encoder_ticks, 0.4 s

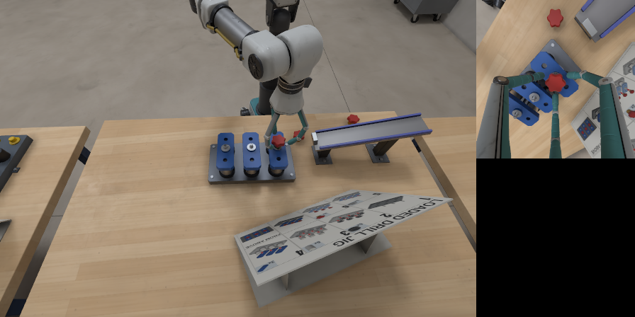R joints 85 35 -84 50 -95 90 -166, 695 -276 141, 0 0 -100, 100 1 0, 55, tips 0 -34 199, 29 17 200, -29 17 200. Torso joints 428. Base. Camera 1067 -494 679, -53 12 -84, 26 96 -3
3019,2445,1092,2615,963,3066,159,55,0,-34,199,29,17,200,-29,17,200,428,0,0,2048

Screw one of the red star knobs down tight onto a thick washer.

3019,2445,1093,2614,964,3068,190,51,0,-32,200,26,15,200,-26,16,200,428,0,0,2048
